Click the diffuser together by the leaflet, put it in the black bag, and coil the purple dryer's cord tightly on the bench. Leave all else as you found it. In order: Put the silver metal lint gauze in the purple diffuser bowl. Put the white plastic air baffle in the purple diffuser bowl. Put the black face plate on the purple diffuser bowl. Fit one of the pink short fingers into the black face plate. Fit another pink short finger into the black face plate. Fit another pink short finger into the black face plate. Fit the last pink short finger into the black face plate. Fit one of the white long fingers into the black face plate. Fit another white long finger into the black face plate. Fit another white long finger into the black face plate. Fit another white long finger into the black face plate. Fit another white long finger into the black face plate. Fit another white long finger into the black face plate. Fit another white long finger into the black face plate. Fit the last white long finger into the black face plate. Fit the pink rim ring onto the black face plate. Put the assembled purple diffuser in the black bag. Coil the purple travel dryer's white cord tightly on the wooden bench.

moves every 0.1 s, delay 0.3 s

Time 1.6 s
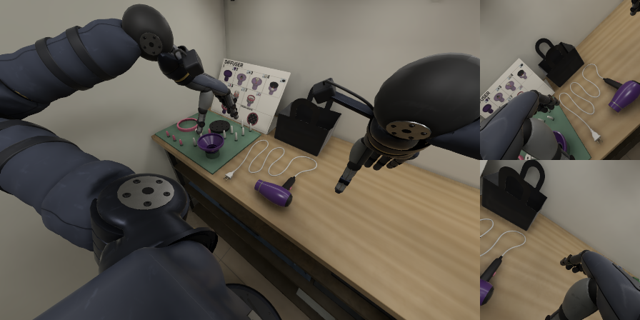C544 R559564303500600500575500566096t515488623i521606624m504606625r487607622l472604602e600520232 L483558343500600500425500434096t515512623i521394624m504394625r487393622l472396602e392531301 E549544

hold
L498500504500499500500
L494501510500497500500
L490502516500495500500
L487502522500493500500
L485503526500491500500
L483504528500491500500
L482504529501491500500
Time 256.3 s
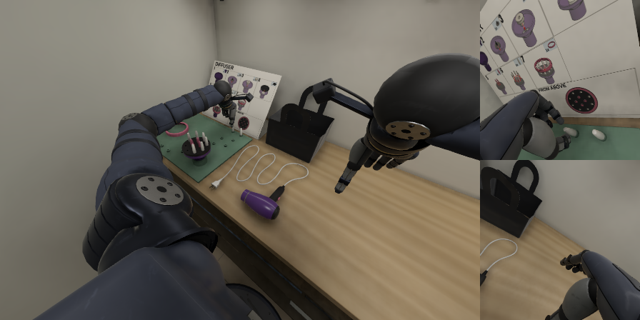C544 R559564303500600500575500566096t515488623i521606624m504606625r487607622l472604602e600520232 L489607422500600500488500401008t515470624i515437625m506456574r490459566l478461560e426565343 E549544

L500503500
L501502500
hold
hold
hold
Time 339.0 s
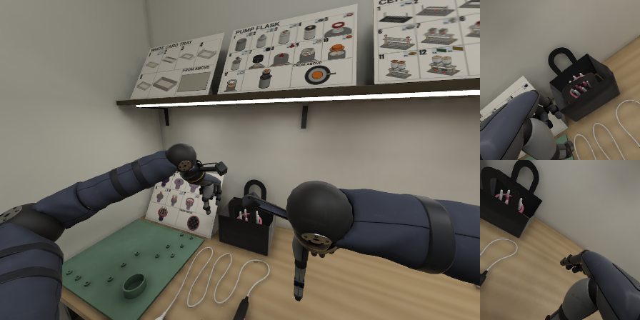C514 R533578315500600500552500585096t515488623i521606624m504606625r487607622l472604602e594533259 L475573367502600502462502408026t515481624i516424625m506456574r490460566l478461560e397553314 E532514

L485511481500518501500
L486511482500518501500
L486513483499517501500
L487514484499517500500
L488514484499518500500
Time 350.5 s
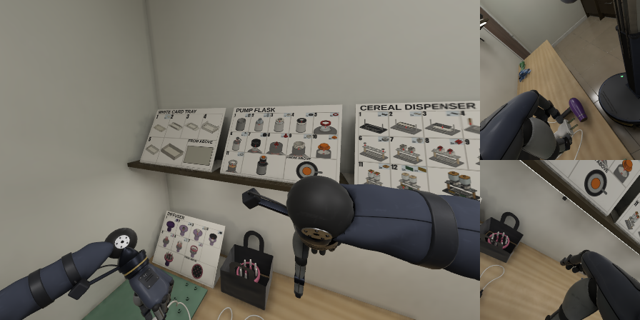C514 R533576315500600500552500585096t515488623i521606624m504606625r487607622l472604602e593532259 L443630323500600500407500537012t516472624i515435625m507455563r490457556l478458550e375587273 E532514

R500483499e500482501 L501482500e500481501
R500485500e500483501 L501485500t500489497e500481501
R500489500e501486501 L500489500e500484500
R500492500e501491501 L499493500e500490500
Re500496500 L500496500
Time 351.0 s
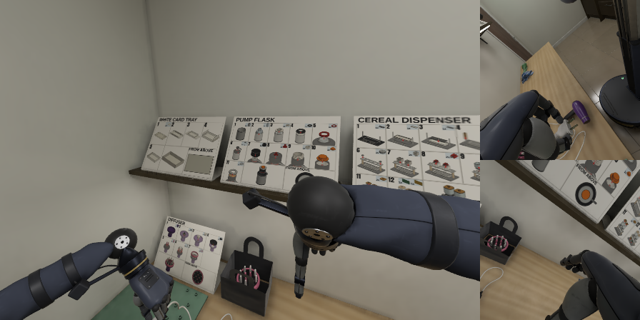C514 R533576315500600500552500585096t515488623i521606624m504606625r487607622l472604602e593533259 L443630323500600500407500537012t516472624i515435625m507455563r490457556l478458550e375588273 E532514

hold
hold
hold
hold
hold
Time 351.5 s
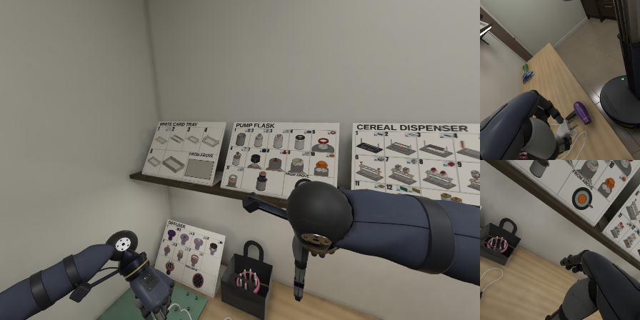C514 R533578315500600500552500585096t515488623i521606624m504606625r487607622l472604602e593533259 L443632323500600500407500537012t516472624i515435625m507455563r490457556l478458550e375588273 E532514

hold
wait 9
E502512
E506539
E512572
E516598
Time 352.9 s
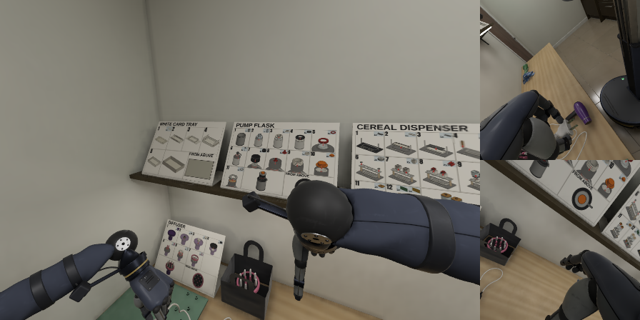C514 R533577315500600500552500585096t515488623i521606624m504606625r487607622l472604602e593533259 L443631323500600500407500537012t516472624i515435625m507455563r490457556l478458550e375588273 E532514

E518607
E516596
E511567
hold
hold
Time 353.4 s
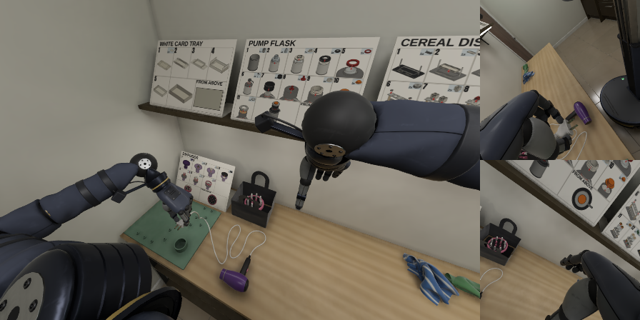C539 R539566314500600500558500582096t515488623i521606624m504606625r487607622l472604602e596522254 L450620328500600500410500543012t516472624i515435625m507455563r490457556l478458550e379576282 E536539

hold
hold
Lt499489497
hold
hold
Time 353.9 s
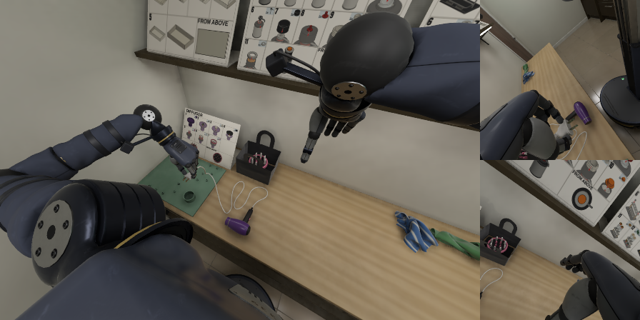C549 R542562315500600500560500580096t515488623i521606624m504606625r487607622l472604602e597517253 L453616331500600500411500546012t516472624i515435625m507455563r490457556l478458550e381572288 E537549

hold
hold
hold
hold
hold
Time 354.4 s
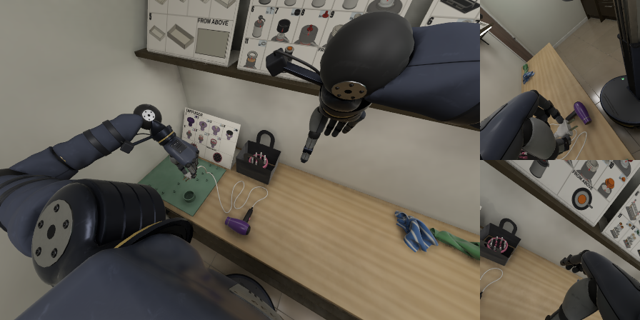C549 R542562315500600500560500580096t515488623i521606624m504606625r487607622l472604602e597517253 L453616332500600500411500546012t514472624i515435625m507455563r490457556l478458550e381572288 E537549

hold
hold
hold
Lt502489497
hold
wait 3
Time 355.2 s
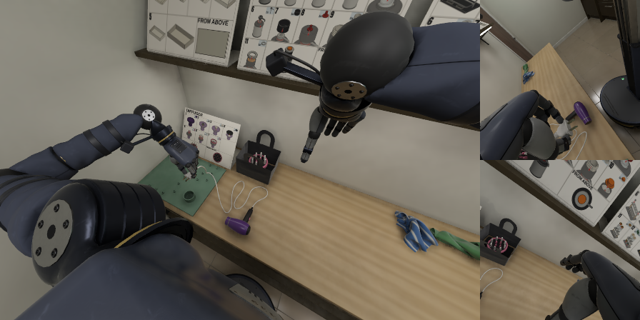C549 R542562315500600500560500580096t515488623i521606624m504606625r487607622l472604602e597517253 L453616332500600500411500546012t515472624i515435625m507455563r490457556l478458550e381572288 E537549

hold
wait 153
L500506499
L500513499
L500520500
L501526501
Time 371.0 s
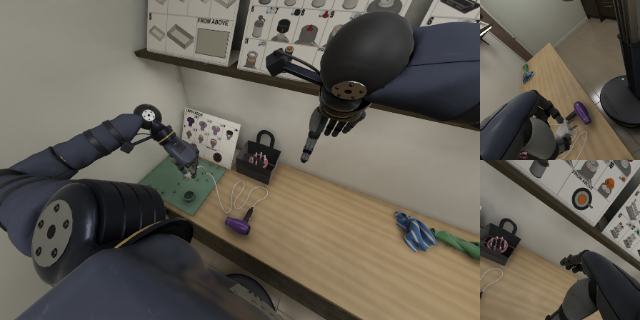C549 R542562315500600500560500580096t515488623i521606624m504606625r487607622l472604602e597517253 L453616332500600500411500546012t515472624i515435625m507455563r490457556l478458550e381572288 E537549

L501530501e500492506
L501532501e500484510
L500532501e502480515
L500532501e504479519
L500532500e506481521
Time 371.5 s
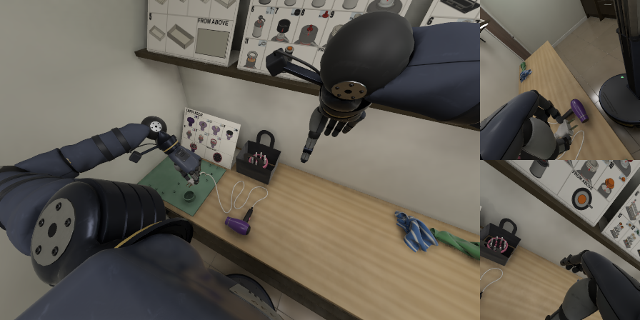C549 R542562315500600500560500580096t515488623i521606624m504606625r487607622l472604602e597517253 L453627332500600500411500546012t515472624i515435625m507455563r490457556l478458550e381570289 E537549

L500531500e508483523
L500532500e511485526
L501532499e514487528
L501532499e518490530
L500532500
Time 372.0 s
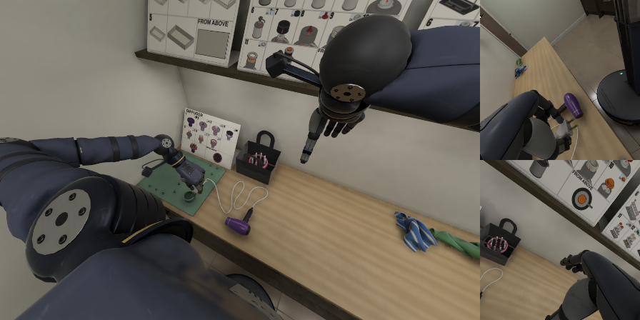C549 R542562315500600500560500580096t515488623i521606624m504606625r487607622l472604602e597518254 L453646332500600500411500546012t515472624i515435625m507455563r490457556l478458550e383559300 E537549

L500531500
L501531500e523504526
Re500502500 L501532500e521510522
L500532500e520516518
L500533499e518520514
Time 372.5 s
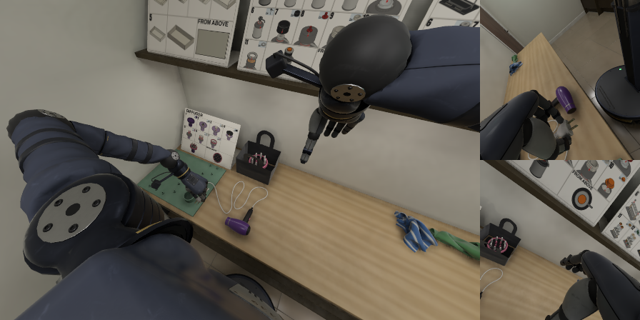C549 R542562315500600500560500580096t515488623i521606624m504606625r487607622l472604602e597518254 L453664332500600500411500546012t515472624i515435625m507455563r490457556l478458550e393555316 E537549

L500533499e515523509
L499532499e512525505
L500532500e511527503
L500532501e511529500
L500532501e510529497
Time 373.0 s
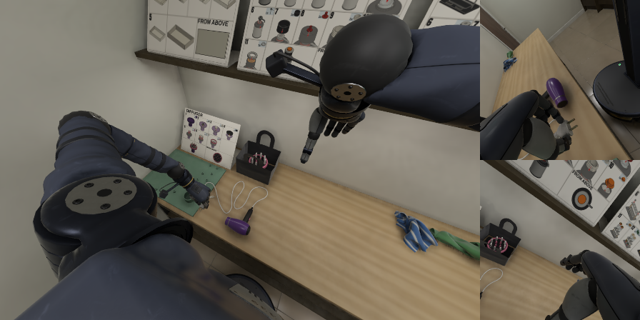C549 R542562315500600500560500580096t515488623i521606624m504606625r487607622l472604602e597518254 L453682332500600500411500546012t515472624i515435625m507455563r490457556l478458550e404564326 E537549

L499529499e508527496
L500524499e507523495
L500517501e505517496
L500512501e504512497
L501506500e502506498
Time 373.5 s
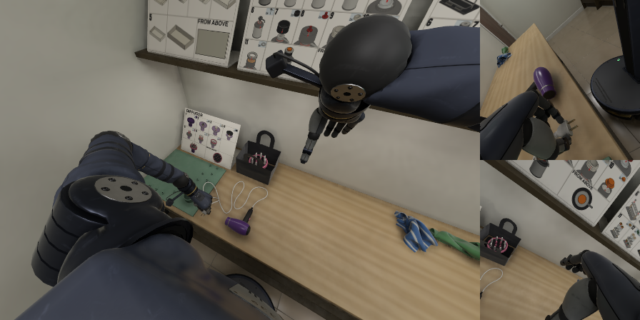C549 R542562315500600500560500580096t515488623i521606624m504606625r487607622l472604602e597518254 L453699332500600500411500546012t515472624i515435625m507455563r490457556l478458550e409579326 E537549

hold
hold
hold
hold
hold
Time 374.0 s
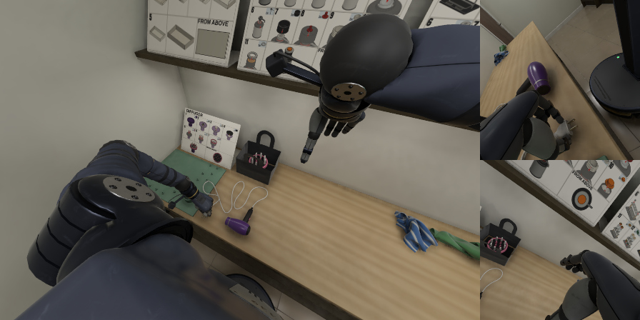C549 R542562315500600500560500580096t515488623i521606624m504606625r487607622l472604602e597518254 L453705333500600500411500546012t515472624i515435625m507455563r490457556l478458550e411585324 E537549

hold
R505503496500499500500 L501492501499499500500
R511507492 L502484503498498501500e491490499
R519512489500498500500 L503477504497496501500e487486497
R524515486500497500500 L503471504497495501500e485482496
R527518483500497500500 L504465505497494501500e485478497
R527520483500497500500 L506462505496494502500
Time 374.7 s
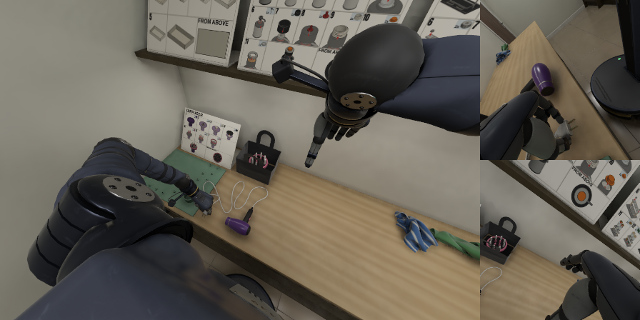C549 R545564312500600500559500581096t515488623i521606624m504606625r487607622l472604602e599519252 L454700333499600498410500544012t515472624i515435625m507455563r490457556l478458550e410582324 E537549

R528520483500497500500 L506463506495494502500
R528520483500496500500 L505464506495493501500
R527519483500496500500 L504464507496493501500
R526519482500497500500 L505463507496494501500
R526519482499497500500 L505463506496494501500
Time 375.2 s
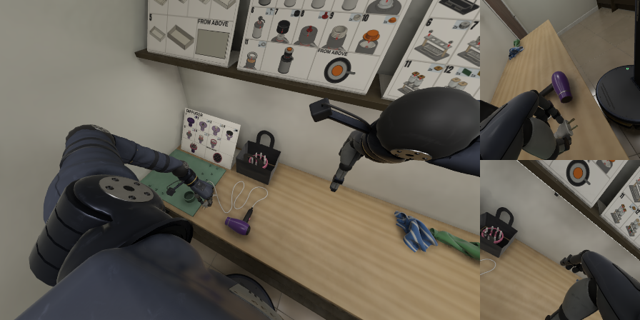C549 R559575304500600500554500584096t515488623i521606624m504606625r487607622l472604602e613526240 L456681336497600491406500533012t515472624i515435625m507455563r490457556l478458550e402571323 E537549

R527519483499497500500 L505463506495493501500
R528520483500497500500 L506463506494493500500
R528521483500496500500 L507463506493493500500
R529520483500496500500 L506463506493492500500
R530519484500497500500 L506463506493492499500
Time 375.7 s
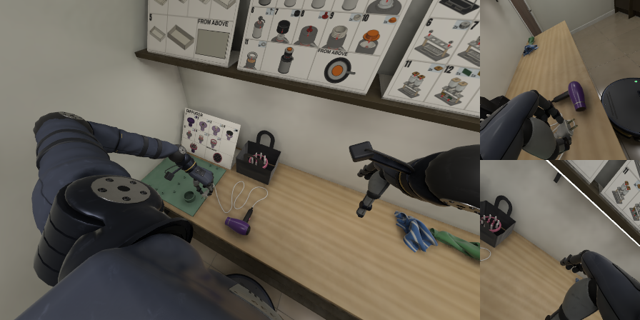C549 R574585295500600500548500588096t515488623i521606624m504606625r487607622l472604602e624535223 L459661340497598483402501521012t515472624i515435625m507455563r490457556l478458550e396560320 E537549

R529519483500497500500 L507464506492492498500
R527520483500497500500 L508464506492492498500
R527521483500497500500 L508463506492491499500
R526521483500496500500 L508463506492492499500
R525519481500496500500 L508464505492492499500
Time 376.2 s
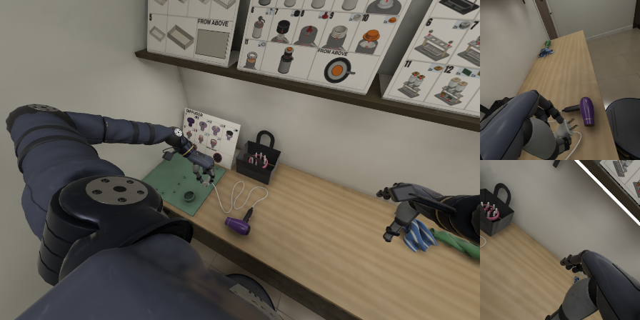C549 R590596286500600500542500591096t515488623i521606624m504606625r487607622l472604602e629544201 L463641343502595469400504506012t515472624i515435625m507455563r490457556l478458550e393553316 E537549

R523517479500497500500 L507464505492492499500
R520516474500497500500 L507464505492492499500
R516515469500497500500 L507464506492492499500e496499495
R514515467500497500500e486502458 L507463505493492499500e496500495
R513515467500497500500 L507462505493491499500
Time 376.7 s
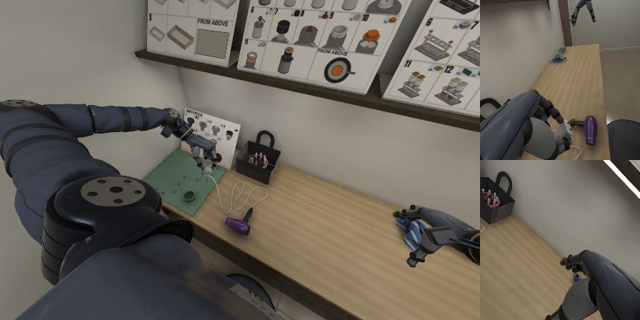C549 R603607275500600500536501593096t515488623i521606624m504606625r487607622l472604602e628551181 L467620345510590457401505489012t515472624i515435625m507455563r490457556l478458550e390549313 E537549

R513515468501497500500 L506462505492491499500
R513516468500497500500 L506463506492492499500
R515515469500497500500 L507463506492492499500
R515516469500497500500 L507465506492492499500
R515516468500497500500 L506466506492492498500
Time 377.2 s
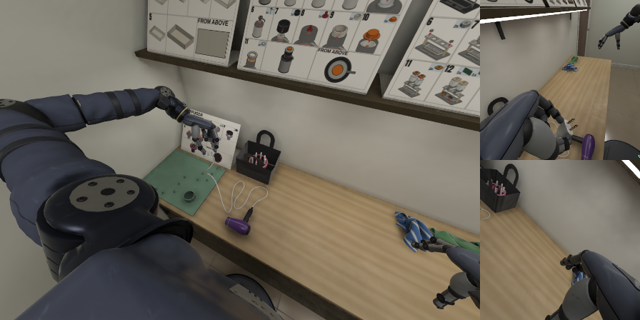C549 R611615258500600500530500595096t515488623i521606624m504606625r487607622l472604602e620552159 L471599348519582447404504473012t515472624i515435625m507455563r490457556l478458550e389547310 E537549

R515515468500496500500 L505465505493492498500
R514515469500497500500 L506464505493492499500
R513515470499497500500 L507465504493492499500
R511511477e491485492 L506475503495494499500e501501501
R507505487e499476501 L503487502497497499500
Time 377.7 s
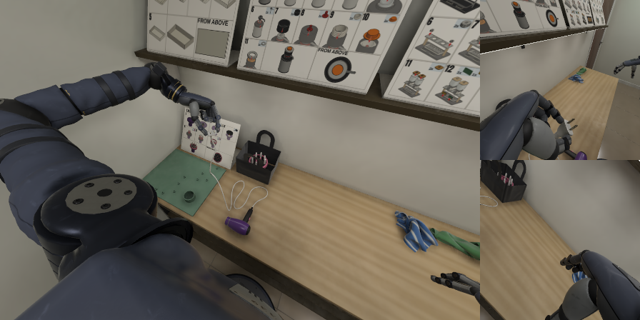C549 R619623241500600500524500597096t515488623i521606624m504606625r487607622l472604602e609552142 L475579351530574440409502458012t515472624i515435625m507455563r490457556l478458550e388547310 E537549

R502503495500499500500e504476506 L501494502498498499500
R501503497e505478508 L500494502499498498500
R502503494e504478508 L500493501
R502503493e504478509 L501493500499499499500
R502503494500499500500e505479511 L502493499498498499500
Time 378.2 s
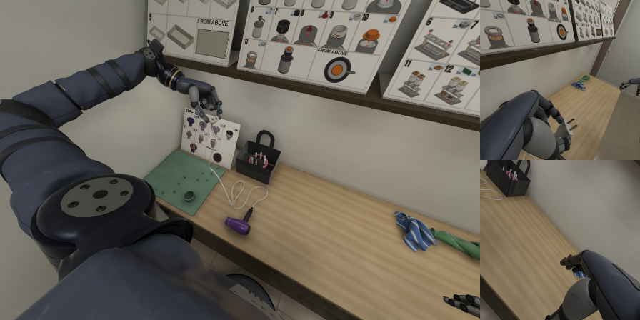C549 R623627232500600500521500598096t515488623i521606624m504606625r487607622l472604602e605544138 L477569352536569437413500450012t515472624i515435625m507455563r490457556l478458550e389547311 E537549

R503504494e505480512 L502493500
R503503493e505480512 L501493501499498499500
R502503494e505481514 L501494501499498499500
R503504493500499500500e506478519 L500492500499498498500
R504506489e508470530 L501488501498497498500
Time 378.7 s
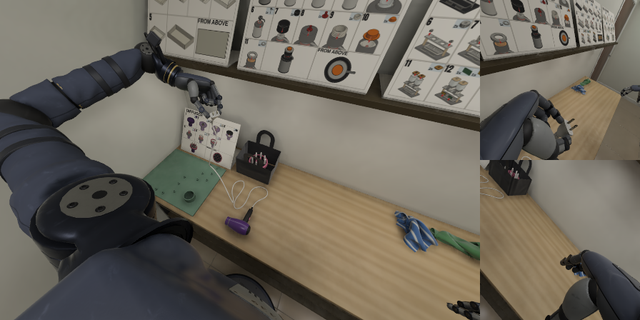C549 R625629229500600500520500598096t515488623i521606624m504606625r487607622l472604602e608532144 L478566352539567437414501448012t515472624i515435625m507455563r490457556l478458550e389547310 E537549

R506506486500499500500e510468536 L502484502497496498500
R506507486500498500500e509477532 L503483502497495497500
R507508484500498500500e507488522 L504482501497495497500
R510511478500498500500e505496513 L504475500496494496500
R513513471500497500500e504502507 L505467500495491495500
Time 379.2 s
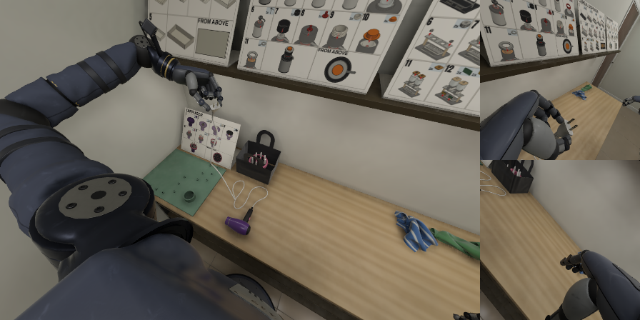C549 R627632223500600500519500598096t515488623i521606624m504606625r487607622l472604602e612518157 L479559353545563437418502443012t515472624i515435625m507455563r490457556l478458550e388547310 E537549

R512513471500497500500e504505504 L504464501494490494500
R510512475499497500500e505505504 L504463501494490494500
R508509483 L504463503494490494500
R506506490500499500500 L504464504494491495500
R503503495 L505464504493491494500
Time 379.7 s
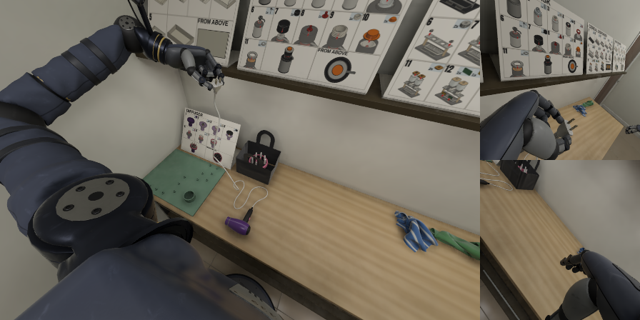C549 R633638211500600500514500599096t515488623i521606624m504606625r487607622l472604602e614516164 L482543354560553440428504431012t515472624i515435625m507455563r490457556l478458550e387546309 E537549

L505464502493490494500
L505465501494490494500
L504467500495491494500
L502479500
L501493500499498499500
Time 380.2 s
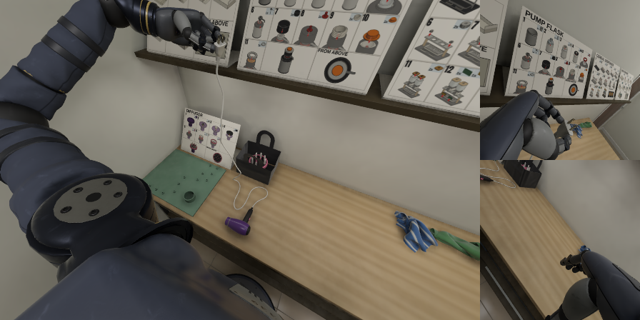C549 R635640207500600500512500599096t515488623i521606624m504606625r487607622l472604602e616518165 L485525355574540446440501420012t515472624i515435625m507455563r490457556l478458550e388546309 E537549

hold
hold
L499500500
hold
L501490499500499498500
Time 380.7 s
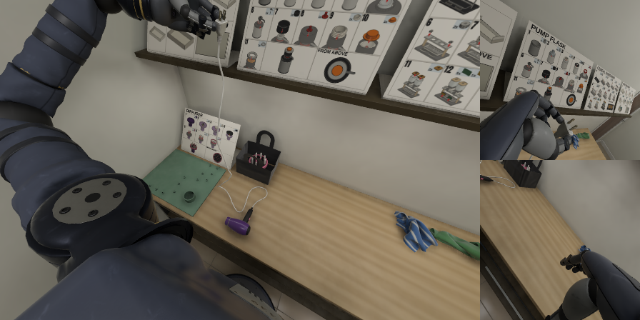C549 R635640207500600500512500599096t515488623i521606624m504606625r487607622l472604602e616518165 L486515356580534451448501415012t515472624i515435625m507455563r490457556l478458550e389546311 E537549

L502475499499496495500
L503465498499494493500
L504462498500493492500
L505462497500493492500
L504462496499493492500
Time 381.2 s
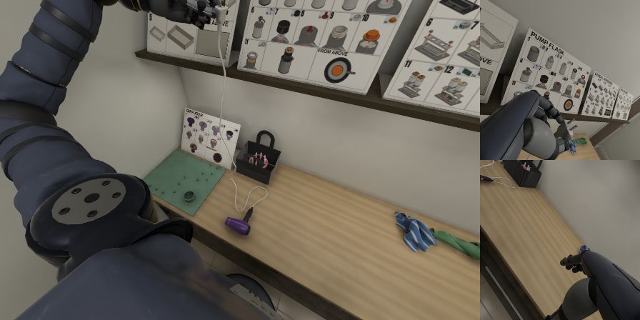C549 R635640207500600500512500599096t515488623i521606624m504606625r487607622l472604602e616518165 L487508356584529454451502413012t515472624i515435625m507455563r490457556l478458550e390547312 E537549

L503462495499493492500
L503463495499493492500
L503463495500493492500
L504462496500494492500e518493516
L505463497499494492500
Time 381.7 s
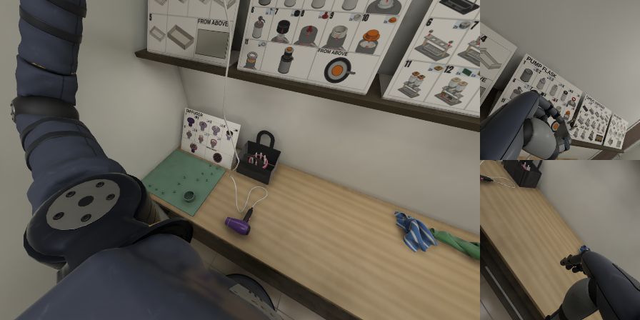C549 R635640207500600500512500599096t515488623i521606624m504606625r487607622l472604602e616518165 L489487354592516465463508407012t515472624i515435625m507455563r490457556l478458550e396548320 E537549

L505465496499493492500
L505465495499493492500
L504464495500493491500
L503464495500493491500
L503463495499493492500
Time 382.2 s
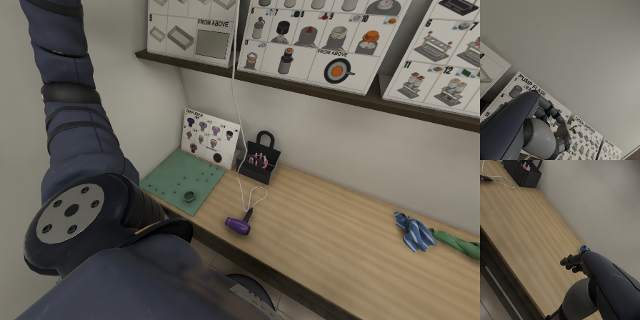C549 R635641207500600500512500599096t515488623i521606624m504606625r487607622l472604602e616519165 L492467353597502477477511403012t515472624i515435625m507455563r490457556l478458550e407544329 E537549

L504466496499494493500
L504471496500495493500
L503478497500496495500e510486501
L502484499499497496500
R499499500 L500491500
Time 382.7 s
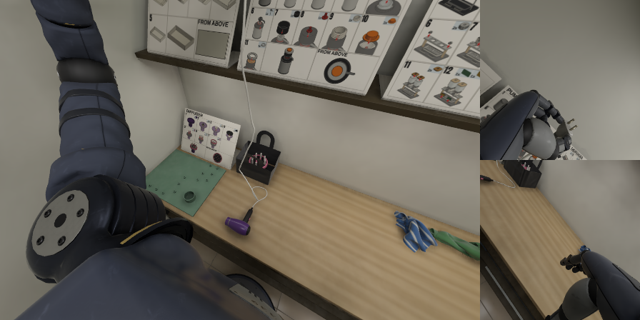C549 R635641207500600500512500599096t515488623i521606624m504606625r487607622l472604602e616519165 L494448351599488488490513401012t515472624i515435625m507455563r490457556l478458550e418535335 E537549

L499497500500499499500
hold
hold
hold
hold
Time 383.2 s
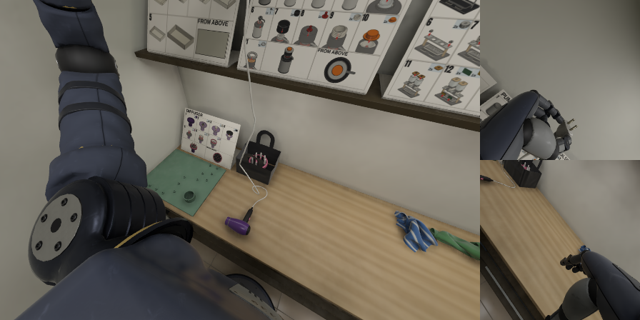C549 R635640207500600500512500599096t515488623i521606624m504606625r487607622l472604602e616518165 L494441350598483492495513401012t515472624i515435625m507455563r490457556l478458550e422530336 E537549

hold
hold
hold
hold
hold
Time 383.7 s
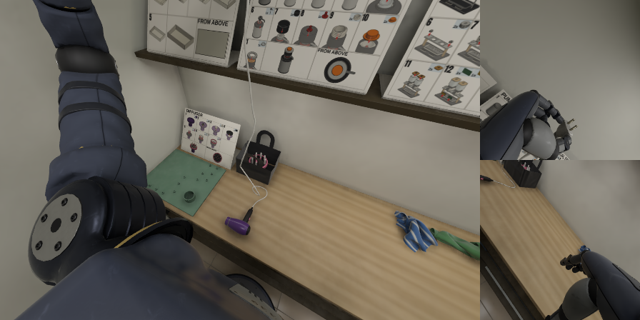C549 R635640207500600500512500599096t515488623i521606624m504606625r487607622l472604602e616518165 L494441350598483492495513401012t515472624i515435625m507455563r490457556l478458550e422530336 E537549

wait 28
B500500499
B500500491
B500500478
R500500498 B500500463
L503499499 B500500450
L504499498 B500500440
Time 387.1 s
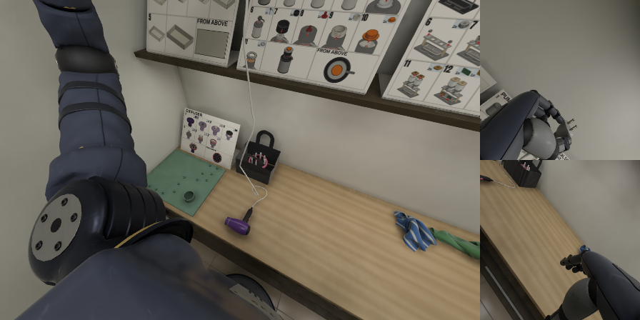C549 R635640207500600500512500599096t515488623i521606624m504606625r487607622l472604602e616518165 L494441350598483492495513401012t515472624i515435625m507455563r490457556l478458550e422530336 E537549

B500500433
R500500499 B500500428
B500500427
R499500499 B500500429
B500500434
